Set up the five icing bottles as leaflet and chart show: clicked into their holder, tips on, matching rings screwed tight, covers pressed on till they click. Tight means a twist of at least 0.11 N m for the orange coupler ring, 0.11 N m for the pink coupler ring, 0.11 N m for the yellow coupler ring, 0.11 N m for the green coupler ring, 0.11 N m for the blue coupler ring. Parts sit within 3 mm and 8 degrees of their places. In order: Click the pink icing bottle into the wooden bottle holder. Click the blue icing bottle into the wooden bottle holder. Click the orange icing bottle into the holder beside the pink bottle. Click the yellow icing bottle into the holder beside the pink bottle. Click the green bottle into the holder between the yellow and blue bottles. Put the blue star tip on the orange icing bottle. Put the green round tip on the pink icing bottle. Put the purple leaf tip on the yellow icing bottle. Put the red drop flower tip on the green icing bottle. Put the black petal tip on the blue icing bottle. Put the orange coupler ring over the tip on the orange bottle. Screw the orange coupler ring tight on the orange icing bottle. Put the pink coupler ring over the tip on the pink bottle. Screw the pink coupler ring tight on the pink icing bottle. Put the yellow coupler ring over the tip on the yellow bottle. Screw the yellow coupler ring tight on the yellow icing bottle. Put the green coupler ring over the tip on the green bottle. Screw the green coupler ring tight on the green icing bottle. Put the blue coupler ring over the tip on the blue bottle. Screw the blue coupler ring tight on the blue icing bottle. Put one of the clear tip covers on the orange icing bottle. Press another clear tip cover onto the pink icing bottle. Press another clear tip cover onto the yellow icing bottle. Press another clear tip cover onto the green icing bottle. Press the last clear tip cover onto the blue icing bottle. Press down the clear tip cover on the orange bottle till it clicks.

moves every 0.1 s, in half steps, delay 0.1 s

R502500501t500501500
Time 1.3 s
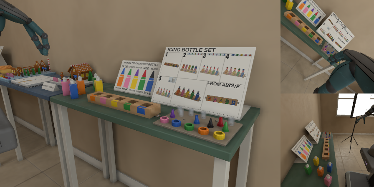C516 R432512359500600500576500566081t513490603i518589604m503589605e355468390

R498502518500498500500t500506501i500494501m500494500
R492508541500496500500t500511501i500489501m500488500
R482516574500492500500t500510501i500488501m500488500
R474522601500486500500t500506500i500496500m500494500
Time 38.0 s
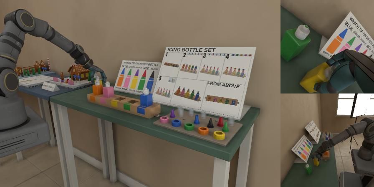C516 R433570538500600500588500548036t513512605i518561605m504561605e379489460

Rt502531491i499480494m500488496
hold
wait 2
R503474495
R508446488500496500500
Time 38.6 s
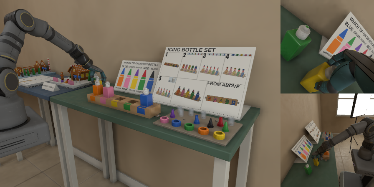C516 R433570538500600500588500548034t513514605i517560605m503561605e379489460

R522416467502492501500
R537402443502488501500
R550398425499486502500
R556400415500484500500
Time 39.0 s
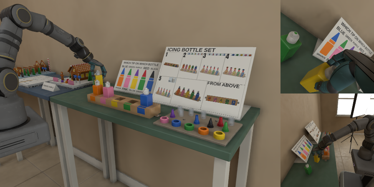C516 R436559533500600501586500552034t513514605i517560605m503560605e380484453

R558406409500482500500
R561412404500482500500
R566432397499482502500
R572454391499484502500
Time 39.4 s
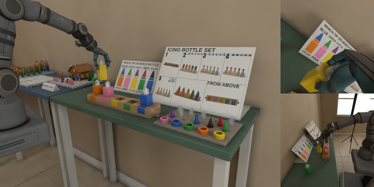C516 R445543518500600501580499560034t513514605i517560605m503560605e381478438

R576476385500484500500
R577490383500484500500
R575508382498482499500
R572526387498482499500
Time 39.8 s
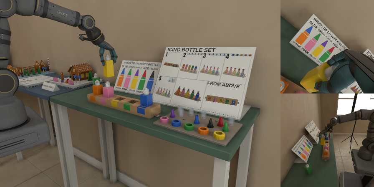C516 R456537502499600501575500566034t513514605i517560605m503560605e382476430

R561560408498482499500
R546590430500484500500
R530598455500486500500
R519586472498490499500
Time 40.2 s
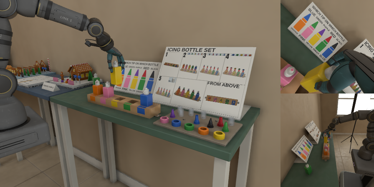C516 R468543484500600500567500574034t513514605i517560605m503560605e386476429

R510554485498494499500
R504526493
hold
hold
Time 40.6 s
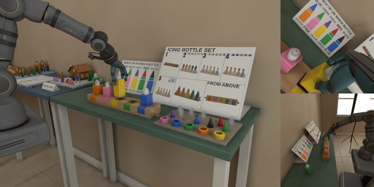C516 R471557479500600500563500578034t513514605i517560605m503560605e390478431

hold
hold
hold
R501498503
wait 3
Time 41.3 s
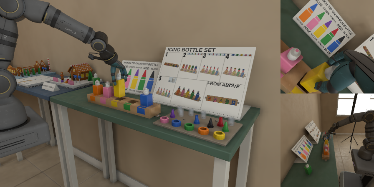C516 R471557479500600500563500578034t513514605i517560605m503560605e390478431

hold
R501508498
R501516498500498500500
R501524498
R501528498
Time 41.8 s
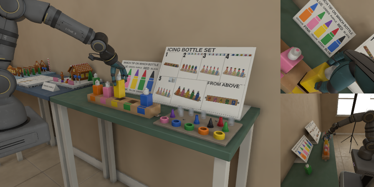C516 R471558479500600500563500578034t513514605i517560605m503560605e391478432

R501532498
R501536498e513508513
R501536498
R500534500
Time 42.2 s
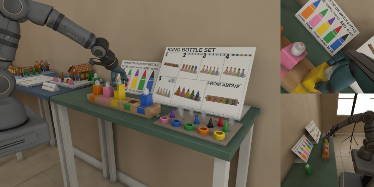C516 R471563479500600500562500578034t513514605i517560605m503560605e393479433

R500528500
R500522500
hold
hold
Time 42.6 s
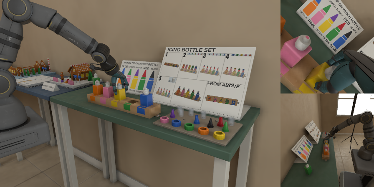C516 R471569479500600500562500578034t513514605i517560605m503560605e395480434

R501506498
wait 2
Rt501524494i500486496m500491497
R501504498t500508499i500495499m500497499
R501502498t500499500i500501500m500501500
R501500498t500499500i500501500m500501500
R501498498t500498500i500502500m500502500
R501492498502498501500t500498500i500502500m500502500
R501470498502496501500t500495500i500505500m500506500
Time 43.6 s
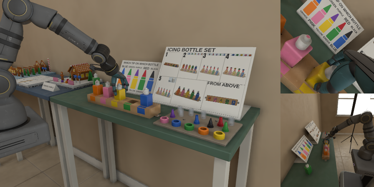C516 R471569479500600500562500578039t513511605i517562605m503562605e395480434

R499446502500490500500t500492500i500510500m500510500
R489422517500480500500t500494500i500510500m500510500
R476414537500470500500
R456434567500464500500
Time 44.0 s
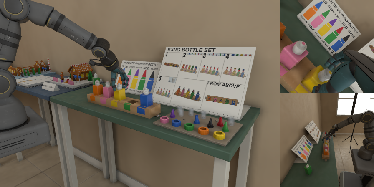C516 R471562480500600500558500581054t513505605i517571605m503571605e392479433

R439464592500460500500
R427488610500458500500
R426498616500458500500t500501500
R423500617500458500500
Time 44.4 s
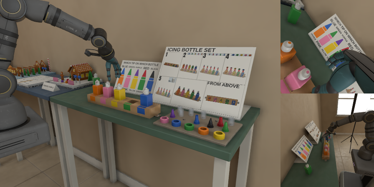C516 R461553493500600500538500592058t513504605i517574605m503574605e390478433

R423500617502458501500
R422500614502458501500
R424500615502458501500
R424500615500458500500
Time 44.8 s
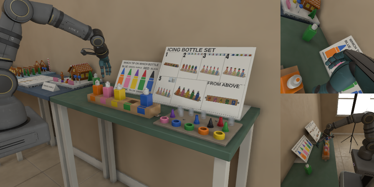C516 R448553513500600500514500599058t513504605i517574605m503574605e391480439

R424500615500458500500
R424502615502458501500e512536565
R426502616502458501500
R438502620502458501500
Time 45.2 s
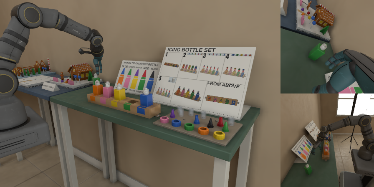C516 R435553533500600500489500599058t513504605i517574605m503574605e394485449

R451500621503460499500
R472500608503466499500
R485500588503474499500
R495500554
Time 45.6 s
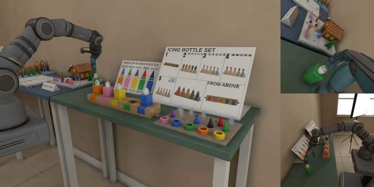C516 R425554554500600500465500594058t513504605i517574605m503574605e398498463

hold
hold
hold
R501498498500500500500
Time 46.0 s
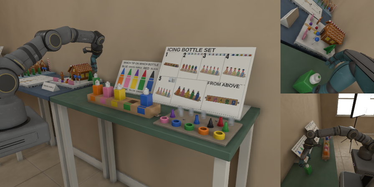C516 R424554561500600500460500591058t513504605i517574605m503574605e400507470

hold
hold
R502518501500498500500
R503538502
R503558502500496500500
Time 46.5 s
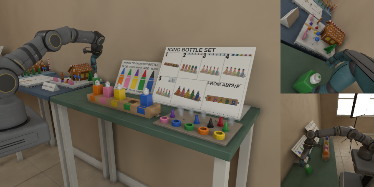C516 R424555561500600500459500591058t513504605i517574605m503574605e400507470

R502564501t500502500i501497500m500497500
R500564500t500504500i501495500m500495500
R498558499t500504500i500495500
R501538498t500504500i500495500m500495500
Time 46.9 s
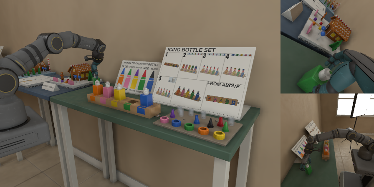C516 R425566561500600500458500591052t513507605i518571605m503571605e401510471

R501520498t500504500i500495500m500495500
Rt500504500i500495500m500495500
Rt500504500i500495500m500495500
Rt500504500i500495500m500495500
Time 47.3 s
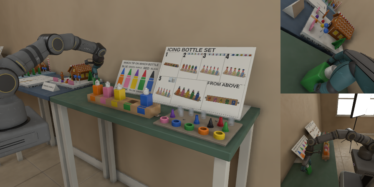C516 R425570561500600500458500591042t513511605i518565605m503565605e401511471

Rt500504500i500495500m500495500
Rt500500499i499500500m501500500
Rt501511498i500494499m500498499
Rt501523495i500487497m500494498
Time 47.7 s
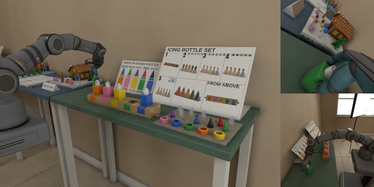C516 R424570561500600500458500591038t513512604i517562605m503563605e401511471

Rt502530492i500481495m500490497
hold
R501498498t503529491i499479494m501488497
R502498497i499480494
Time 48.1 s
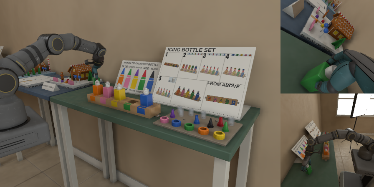C516 R425570561500600500458500591035t513515604i518561605m503562605e401511471

Rt503530491
hold
hold
R500474493500502500500
R501452484500506500500
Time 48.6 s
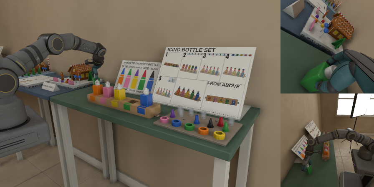C516 R425570561500600500458500591034t513515604i518561605m504562605e401511471

R505432456500514500500
R510430423500522500500
R525434397500528500500
R538442388500530500500
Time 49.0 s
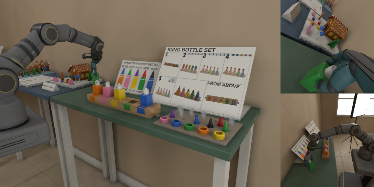C516 R426560553500600500466500594034t513515604i518561605m504562605e399501465

R557448389499532502500
R568450394499532502500
R573450397497532501500
R576450399498532499500
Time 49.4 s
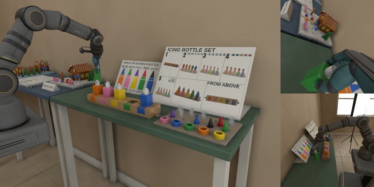C516 R435551535500600501484499599034t513515604i518561605m504562605e395487451

R576450399498532499500
R577450398500532500500
R577452398499532502500
R577456398499532502500
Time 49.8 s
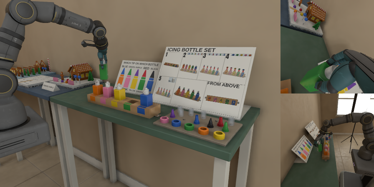C516 R448543517500600501504499600034t513515604i518561605m504562605e393481441

R579464399499532502500
R578474396500532500500
R581484395500534500500t504530491
R580492393498534499500
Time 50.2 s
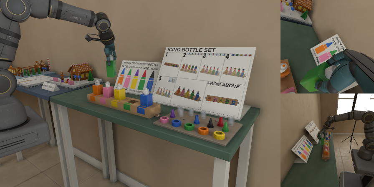C516 R461537500500600501523500597034t513515604i518561605m504562605e392479435

R580496393498532499500e508502491
R580502393498532499500
R577514398500532500500
R574532403500532500500
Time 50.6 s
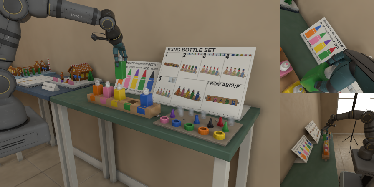C516 R475537482500600500541500591034t514514604i518561605m504561605e393479433

R562562421500532500500
R546588442500530500500
R529594464498526499500
R515582477498520499500
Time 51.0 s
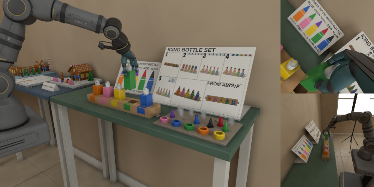C516 R485548469500600501557500582034t514514604i518561605m504561605e398481432

R508550488
R503524495
hold
hold
